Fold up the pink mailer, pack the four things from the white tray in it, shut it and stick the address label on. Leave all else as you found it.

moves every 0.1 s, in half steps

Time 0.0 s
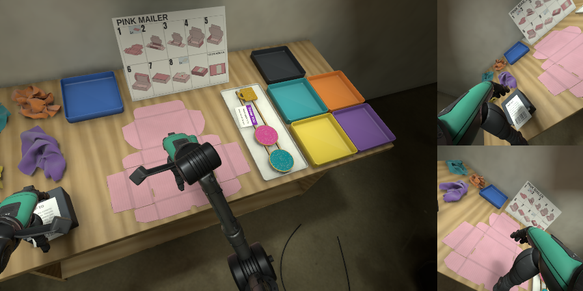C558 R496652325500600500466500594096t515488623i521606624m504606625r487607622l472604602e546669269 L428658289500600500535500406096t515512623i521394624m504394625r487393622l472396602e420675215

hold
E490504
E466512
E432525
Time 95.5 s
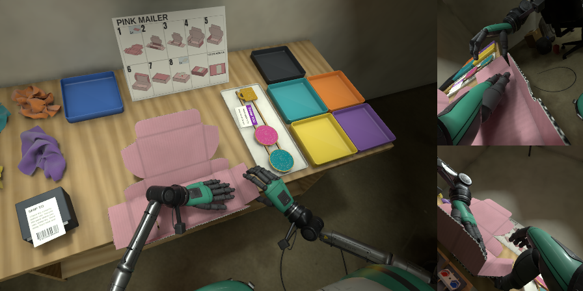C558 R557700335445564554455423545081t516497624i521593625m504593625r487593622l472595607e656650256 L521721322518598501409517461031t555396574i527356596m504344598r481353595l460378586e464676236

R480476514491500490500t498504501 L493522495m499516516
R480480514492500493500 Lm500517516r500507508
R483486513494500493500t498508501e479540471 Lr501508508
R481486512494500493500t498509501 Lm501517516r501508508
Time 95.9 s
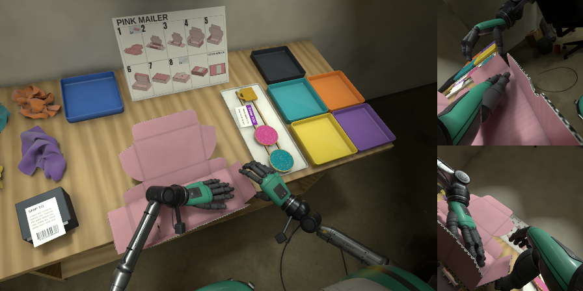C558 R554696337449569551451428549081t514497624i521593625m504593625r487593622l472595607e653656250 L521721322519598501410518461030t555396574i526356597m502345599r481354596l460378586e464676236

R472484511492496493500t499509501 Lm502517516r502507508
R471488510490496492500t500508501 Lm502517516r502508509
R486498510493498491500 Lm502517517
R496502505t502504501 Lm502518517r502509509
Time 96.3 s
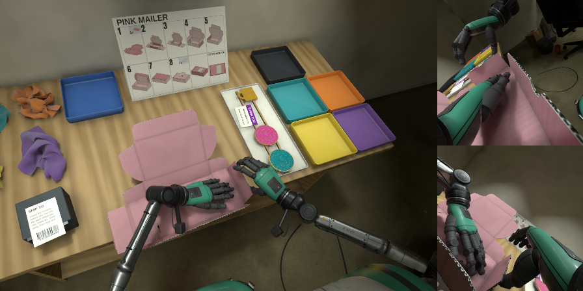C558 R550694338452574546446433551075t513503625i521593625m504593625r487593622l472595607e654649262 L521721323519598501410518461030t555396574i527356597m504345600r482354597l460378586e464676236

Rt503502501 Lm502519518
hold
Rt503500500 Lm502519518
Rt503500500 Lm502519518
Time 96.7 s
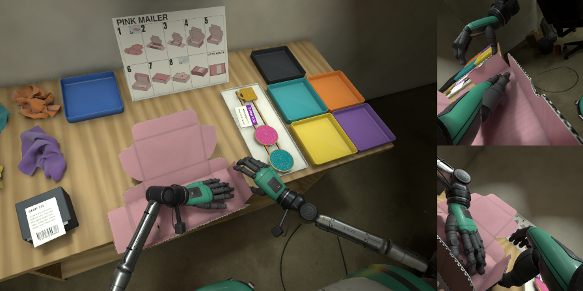C558 R550694338452574546446433551075t514503625i521593625m504593625r487593622l472595607e654648262 L521721323519598501410518460030t555396574i527357597m504345601r482355597l460378586e464676236

R490498503498498499500t503499500 L493524491m502520518
R483496506497494497500
R478494509495490496500t503499500 Lm502519517
R478496509493492495500 Li500500499m502520517
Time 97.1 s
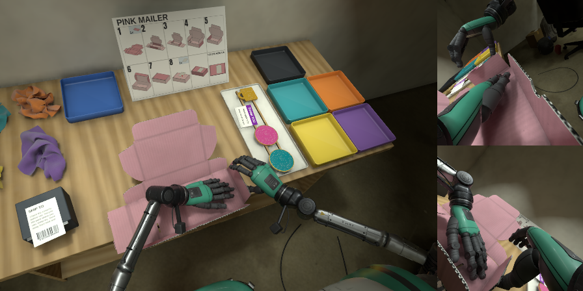C558 R547694339451576542442436550079t514499624i521593625m504593625r487593622l472595607e654647267 L521721323519598501410518460030t555396574i527357597m504346601r482355597l460378586e464676236

R476496506494494493500t503502500 Lm502520518
R477496504494494493500
R477498504494492493500 Lm502520518
R477502504496492494500t503505501 Lm502521518r502508508
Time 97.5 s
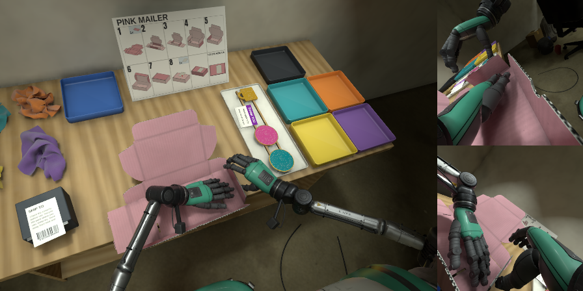C558 R542693339453580537437441550080t515498624i521593625m504593625r487593622l472595607e652642274 L521721322519598501410518460030t555396574i527357596m504346601r482355597l460378586e464676236

R477504504496492494500
R476504502495490496500t503505501
R478504502495490496500t502505500 Lm502521518
R476506502496490494500
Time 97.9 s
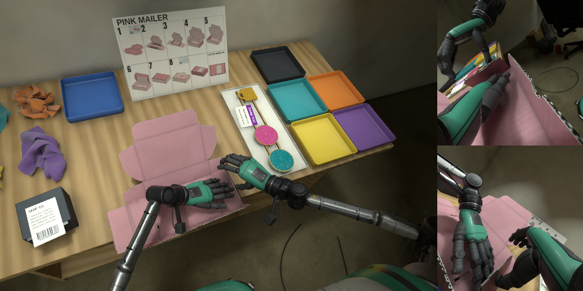C558 R538694339454583531431444547078t516500624i521593625m504593625r487593622l472595607e650640280 L521721323519598501410518460030t555396574i527357596m504346601r482356598l460378586e464676236

R477506500498490495500
R478508501497492497500 Lm502521518
R482512498497492497500t502503501
R480512497497494497500 Lr501507507
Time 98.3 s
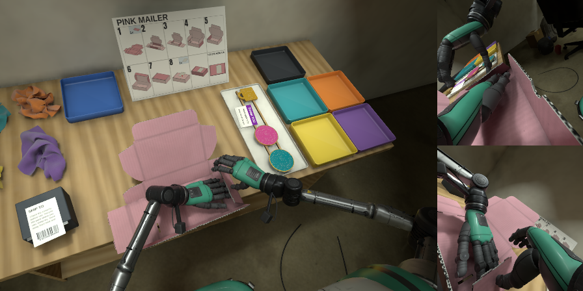C558 R534696339455585527427448543077t516502624i521593625m504593625r487593622l472595607e647639285 L521721323519598501410518460030t555396574i527357596m504346601r483356598l460378586e464676236

R481514495499494497500
R482514496498494499500t502502501
R488514498
hold
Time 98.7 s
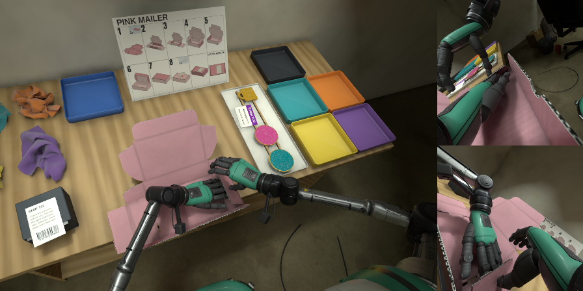C558 R533697337456586525424449541077t512501625i521593625m504593625r487593622l472595607e645638287 L521721322519598501410518460029t555396574i527357596m504346602r482355597l460378586e464676236

R493512502t506502500 Lm503522518
Rt507502500
hold
R499504504t508501501 Lr502507508
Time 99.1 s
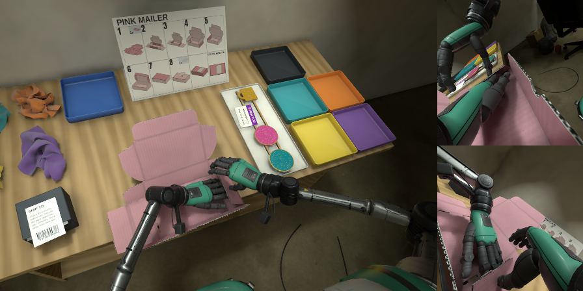C558 R533697337456587524424450541076t512502624i521593625m504593625r487593622l472595607e645637288 L521721322519598501410518460029t555396574i527357596m504346602r482355597l460378586e464676236

R506496507t509501501
R514488509 Lm503522519
R523484513t507499500 Lr501506507
R531484514t504499500 Lr501506506
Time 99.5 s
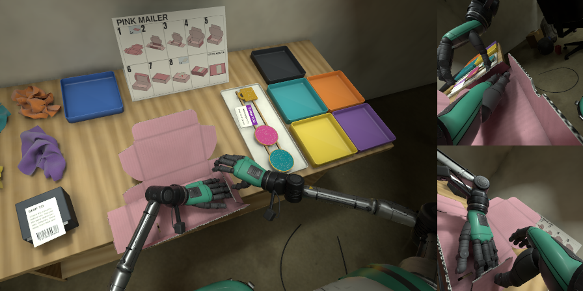C558 R536695339455586524425449541076t519502625i521593625m504593625r487593622l472595607e647635286 L521721323520598501410518460030t555396574i527357596m505346601r483355598l460378586e464676236

R536486518t502498500
R537492520t500498500 L493514491r500506506
R541498522t499498499 L493500491
R539500521t498499499 L493490491493498512500m501522518r500506506
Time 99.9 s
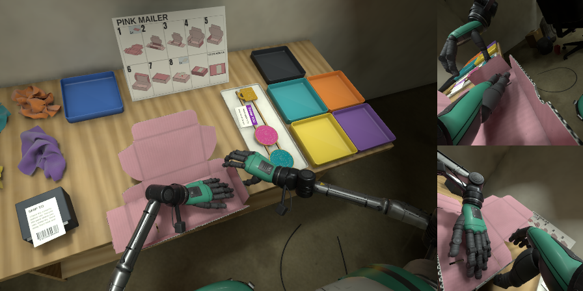C558 R545694343455586524425449541078t519500624i521593625m504593625r487593622l472595607e651632283 L521719322518598500410517460027t555396574i527357596m506350606r483359602l460378586e464676236

R534498517t496500500 L492484493496490511500
R520494514499500497500 L482488491497490509500m500518514r500499499
R508492507496500492500t497500500 L469494491m499515511r499495495
R500486506496500492500 L459500489m498511508r499494494
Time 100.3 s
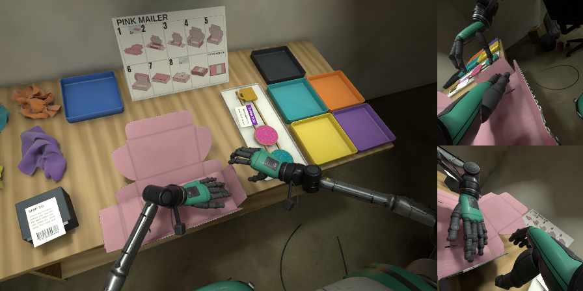C558 R548692345457587523423451542078t515500624i521593625m504593625r487593622l472595607e652628283 L517716321515599501412514456022t555396574i527357596m507360615r483358600l460378586e461676234

R498488506496502492500 L457502490m498508505
R500490504495502492500 L457504489m497504503
R500486506493502489500 L452506486m497503502
R503486510493502489500 L445508486m497501500
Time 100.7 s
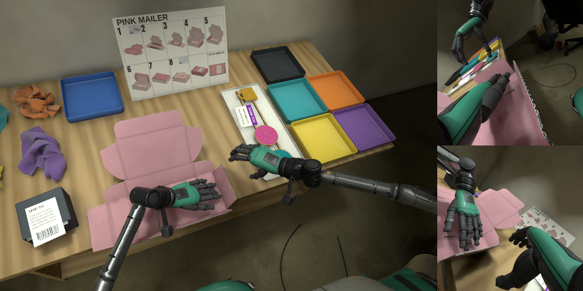C558 R548690346463591520421457545078t515500624i521593625m504593625r487593622l472595607e650619287 L509716318515599501411513456023t555396574i527357596m505359614r482355598l460378586e457675231

R503486510493502489500 L442510485m498500500
R504490508495500490500 L446514484m499499499
R502494505 L456520486m499500500
L472526490m499499499
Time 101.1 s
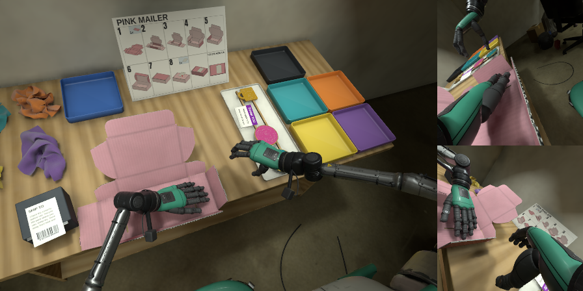C558 R549688347468593518419463546078t515500624i521593625m504593625r487593622l472595607e647609291 L500718316515599501411514456027t555396574i527357596m504350606r482355598l460378586e452674227

L485528494m499499499
L491528497m499501501
L494528498m499503503
L496524499m498505506
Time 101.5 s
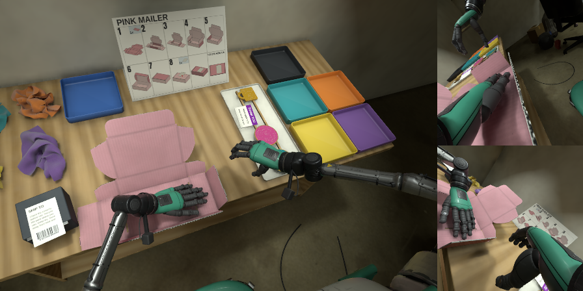C558 R549688347468593518419463546078t515500624i521593625m504593625r487593622l472595607e646609291 L499721316516599502412516456032t555396574i527356595m505343597r483352594l460378586e453675226

Li500499500m498505507r500503503
Lm497506507
Li500502502m497509510r500505505
Li500501501m497510511r499504505
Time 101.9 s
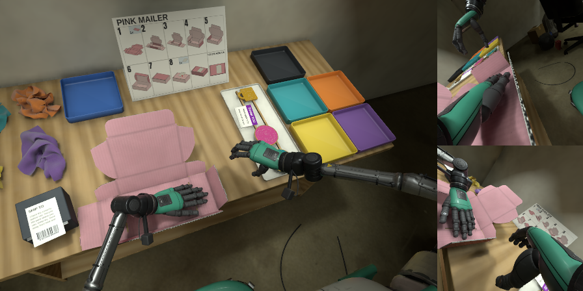C558 R549688347468593518419463546078t515500624i521593625m504593625r487593622l472595607e646609291 L499722316517598503412517456032t555396574i527355595m505343597r483353594l460378586e453675226

Li500501501m497509510
L497516497i499502503
L497510497i499503504m497509510r499505506
L497498497r499506507
L497488497i500502502m497509511r500507507
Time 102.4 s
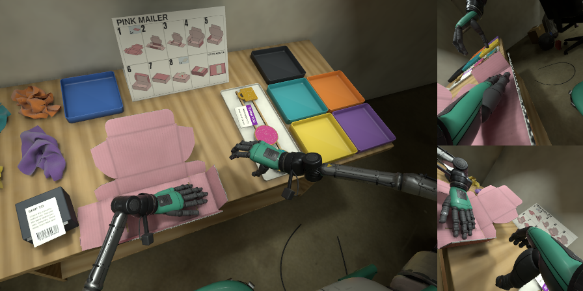C558 R549688347468593518419463546078t515500624i521593625m504593625r487593622l472595607e646609291 L499721316517599502412516456031t555396574i526356597m504345599r482354596l460378586e453675226

L495482496m498509511r500506506
L499482497m498509510
L504488500i500499499r500501501
L516494502m500506506r501497497
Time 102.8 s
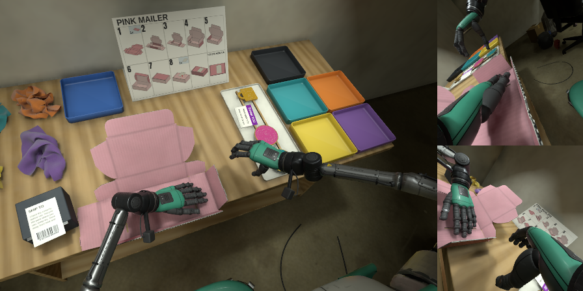C558 R549688347468593518419463546078t515500624i521593625m504593625r487593622l472595607e646609291 L499717316514599500411513456027t555396574i526357598m502351608r482359601l460378586e452674226

L525498503r501496496
L535500504m502503502
L544502503m502502501
L552502502m502501500
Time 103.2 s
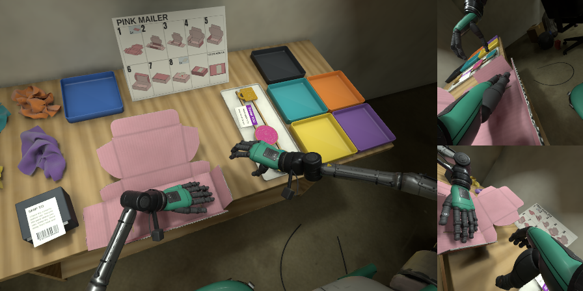C558 R549688347468593518419463546078t515500624i521593625m504593625r487593622l472595607e646609291 L506717316514599500411513455026t555396574i526357597m503354609r483356598l460378586e454675228

L552502502
L550502503499500502500m502499499
L542502503m501497497
L531502503m501497496
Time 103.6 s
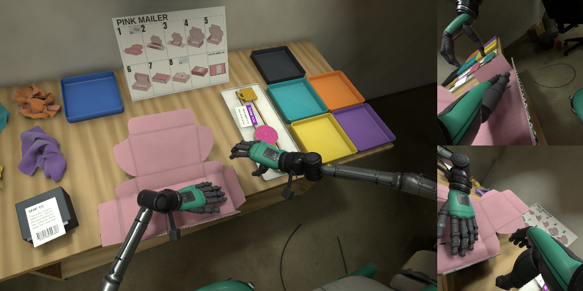C558 R549688347468593518419463546078t515500624i521593625m504593625r487593622l472595607e646609291 L516717317514599500411512455027t555396574i526357597m504352607r483356598l460378586e459676231

L521500501m501496496
L510498502m501496496
Lm500497498
Lm499499499
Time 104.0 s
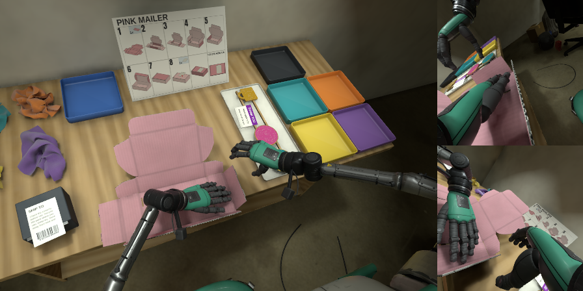C558 R549688347468593518419463546078t515500624i521593625m504593625r487593622l472595607e646609291 L518717317513599499411512455030t555396574i526357597m505346602r483356598l460378586e460676231

L500500500
hold
R500502506499496497500 L494494500
R501508522497484490500e473476526 L482484498500502500500
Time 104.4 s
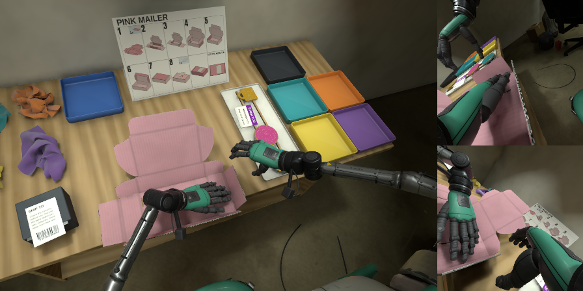C558 R549688348468593517418464544078t515500624i521593625m504593625r487593622l472595607e646609291 L518717317513599499411512455029t555396574i526357597m504347602r483356598l460378586e460676231

R505514534495476483500e461476537 L467482498500504500500
R506518536495474479500e458486538 L454490498500504500500
R504516536495474479500 L448496498500504500500
R505516534494474481500e458504533 L446502495500506500500e487492495
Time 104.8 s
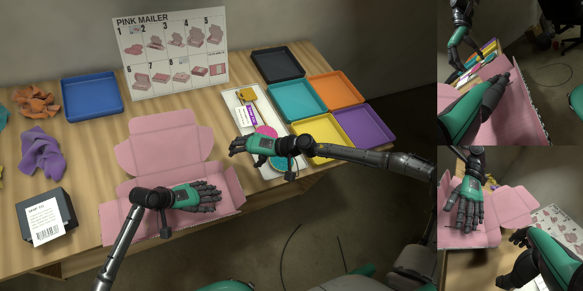C558 R551692355479597509407478529078t515500624i521593625m504593625r487593622l472595607e637605299 L508715317513599499410512458029t555396574i526357597m504347602r483356598l460378586e455675230

R504514536494472481500e459514532 L446500495500506500500e479486494
R506516536494472481500 L446500495498506499500
R504518536494474481500e452520531 L446500495498506499500
R504516536496474482500 L446500495500506500500
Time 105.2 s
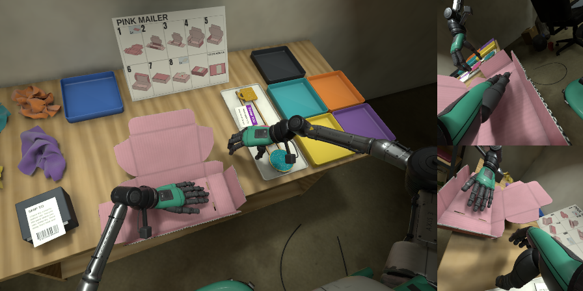C558 R552696362492600501401491511078t515500624i521593625m504593625r487593622l472595607e628609305 L498715316514599498408512462029t555396574i526357597m504347602r483356598l460378586e451673229

R493522525497476480500e447524529 L450504497
R472534507498480476500e440524529 L460514498500504500500
R453540489499486474500 L475530497
R441530480501492481500e444508520 L488542498
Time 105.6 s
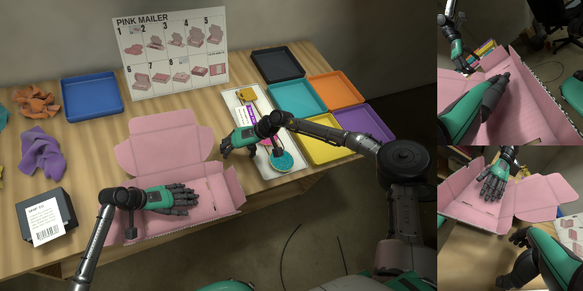C558 R547702363508600500400508497078t515500624i521593625m504593625r487593622l472595607e616613311 L490719315514599498407512464030t555396574i526357597m504346601r483356598l460378586e449672228

R449518481502496490500 L496540499
R474508488 L501524498
Li500501500r499502502
R500502500500500500500 L503514499495500507500i500501501r498502503
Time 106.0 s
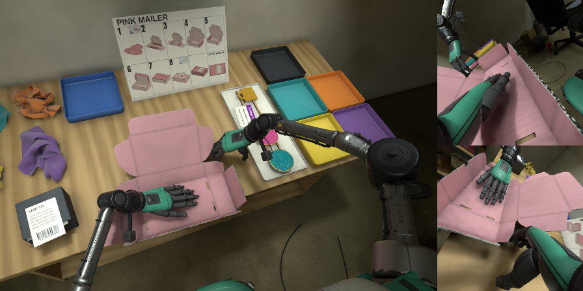C558 R542704361510599500401510497078t515500624i521593625m504593625r487593622l472595607e611613312 L490721315516599500408515465032t555396574i526355595m505342597r483353594l460378586e450673228

Li500502502m499505506
hold
Ri501501500 Lm498506507r498505506
Li500502503m498508510
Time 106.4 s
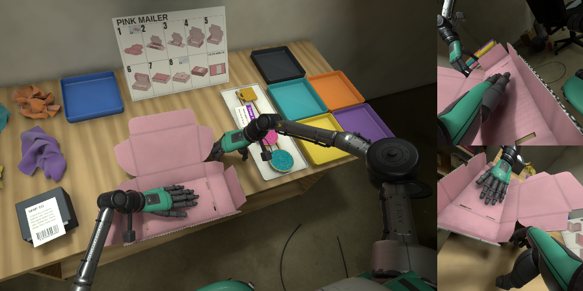C558 R542704361511599500401511497078t515500624i521593625m504593625r487593622l472595607e611613313 L490721315517599501408516465032t555396574i527355595m505343597r483352594l460378586e450673228

Re511518498 Li501503503m498509511r498505506
Re519534494 Li501503504r498505506
Ri500501500e522544493 Lm498509510r498506506
Re518542492 Lm498509510
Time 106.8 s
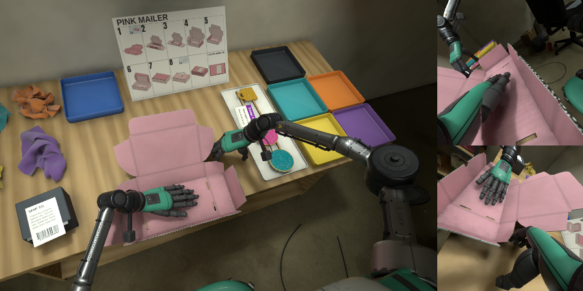C558 R542704361511599500401511497078t515500624i521594625m504593625r487593622l472595607e614619312 L490721316517599501408516465031t555396574i527356597m505344599r483354596l460378586e450673228

Re516544491 Lm498510511r498506506
Re514544490 Li500501502m498510511
Re510546489 Lm498511511r499506507
Re509546488 Li500502502m498511512
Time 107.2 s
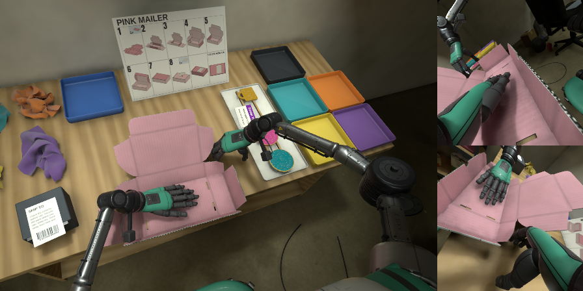C558 R542704361511599500401511497079t515500624i521594626m504593625r487593622l472595607e617628310 L490721316517598501408517465030t555396574i527357598m504345600r482355597l460378586e450673228

Re505544487 Li500503503
Re502546488 Lm498511512
Re499546487 Li501501500
Re497548486 Lm498511511
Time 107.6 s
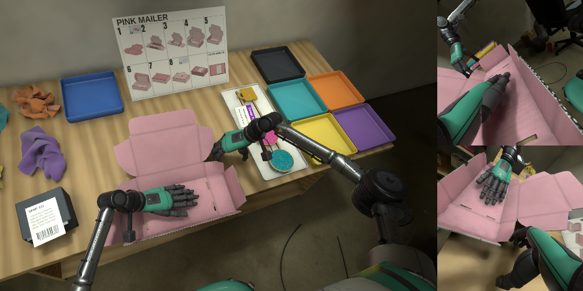C558 R542704361511599500401511497079t515500624i521594625m504593625r487593622l472595607e618637307 L491721316518598501408517465030t555396574i527358598m504345600r482355597l460378586e450673228

Ri500499500e493548485 Li501500500m498512512
Re489548483 Li500501501
Re485548482
Re481548482 Li499500500m498513512
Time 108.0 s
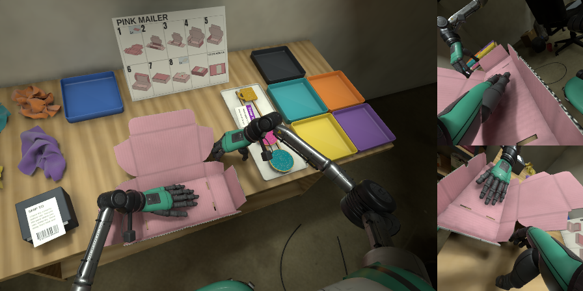C558 R542704361510599500401510497078t515500624i521593625m504593625r487593622l472595607e616647303 L491721316517598501408517465029t555396574i527358598m504345601r482355598l460378586e450673228

Re479548482 Li500499499
R499500502e475548482
Re469546480 Lm498513513
Re463544478
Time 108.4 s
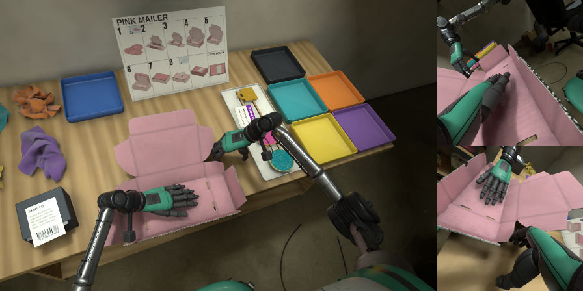C558 R542704361510599500401510497078t515500624i521593625m504593625r487593622l472595607e611657299 L491721316517598501408517465030t555396574i527357597m504346600r482355598l460378586e450673228

R499500497e470538478
R501502485500504500500 Lm499514514
R503498475501506498500
R505494470500504496500i501501500
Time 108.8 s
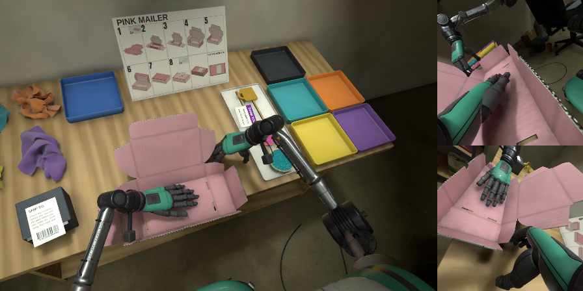C558 R543703358511599500401511500078t515500624i520593625m504593625r487593622l472595607e609663295 L491721316517598502408517465030t555396574i527357597m504346601r482355598l460378586e450673228

R504494467498502493500 Lm498515514
R501492468500502489500i502501500
R499492468499502487500 Lm498515514
R497490469499504487500i502501500 Lr499505505
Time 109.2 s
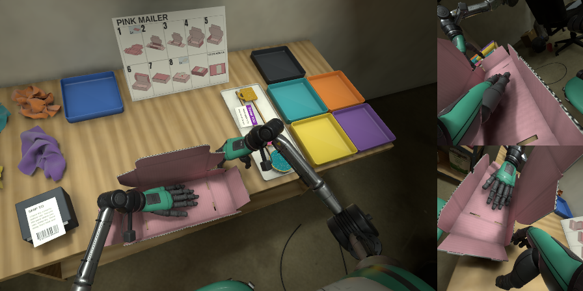C558 R544701352518598500402518502078t515500624i520593626m504593625r487593622l472595607e612663293 L491721316518598502408517465030t555396574i527357597m504346601r482355598l460378586e450673228

R493490468497508484500 Lm498515514
R488488468498510482500i503501500
R483488470498512482500 Lm497515514
R481486472497516486500i504501500 L497518497r498504504
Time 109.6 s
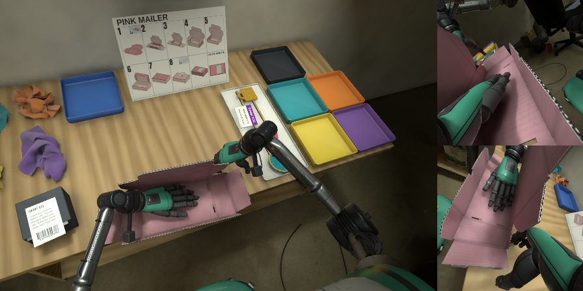C558 R542698346529596498405529512078t515500624i519593625m504593625r487593622l472595607e612663294 L491721315518598502408517466029t555396574i527357597m506347602r484356598l460378586e450673227

R476486472496520488500 Lm496515514
R474488471496522488500i505501500 Lm495515514r497503504
R472490473495524490500
R469492476496524494500i506501500 Lm494515514r496503503
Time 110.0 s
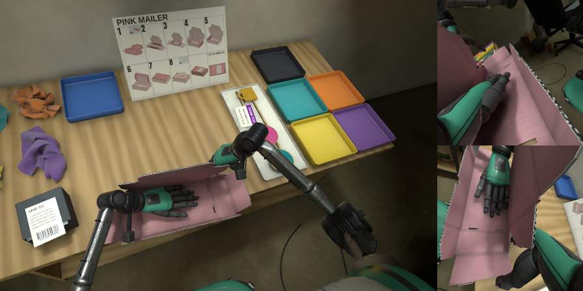C558 R538696342535593491411536529079t515500624i519594625m504593625r487593622l472595607e608663295 L491721315518598502408518466029t555396574i527357597m507347602r484356598l460378586e450673227

R472494479494520498500i506500500 Lr496505505
R480498484496510499500i506499500 Lm493515514
R486500491i506499500 Lr497503502
Rt501501500i506498500 Lm493513513
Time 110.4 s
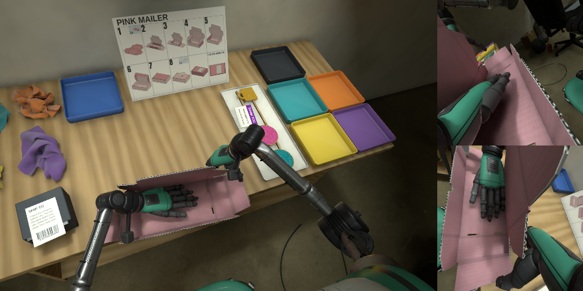C558 R536695340534593487414537536079t514500624i521595625m504593625r487593622l472595607e607664295 L490720315519598502408518466029t555396574i527357597m506348603r482357599l460378586e450673227

Lm492513512r497502501
R502502505498498499500i505498501 Lm492513512
R529504532499500502500t502501501i505497501 Lm492513512r498501501
R554504556502504507500e527494495 Lm491512511
